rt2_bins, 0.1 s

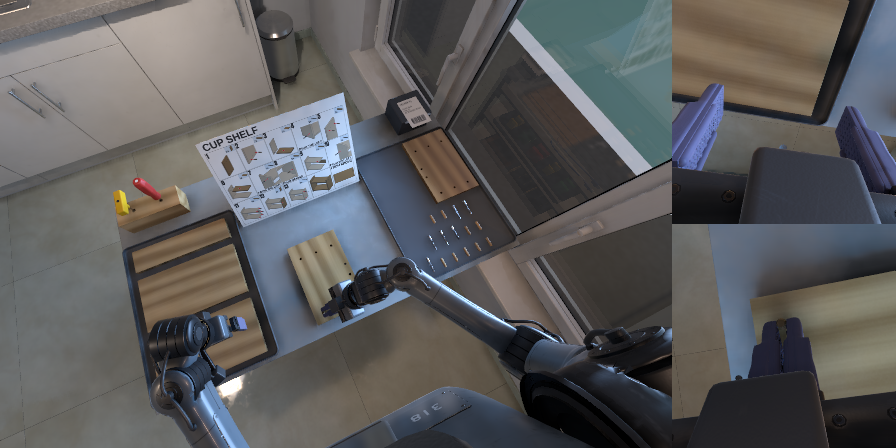R 252 -14 35, 0 58 -82, 100 0 0, 6. L 300 242 150, 0 0 -100, 0 -100 0, 94. Base. Camera 209 -21 902, 30 -13 -94, -40 -92 0

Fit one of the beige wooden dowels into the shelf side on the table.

0 128 128 128 128 128 128 197 128 128 128 128 128 128 0 128 128 128
